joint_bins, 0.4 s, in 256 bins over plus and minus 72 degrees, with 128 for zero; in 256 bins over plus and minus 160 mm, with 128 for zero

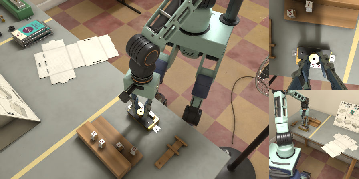R joints -29 35 -41 102 28 54 151, 521 -17 872, 0 0 -100, 8 -100 0, 25. Torso joints 280. Base. Camera 918 164 1557, -54 -28 -79, -46 89 0

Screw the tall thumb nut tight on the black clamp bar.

128 128 128 128 128 128 128 73 128 128 128 128
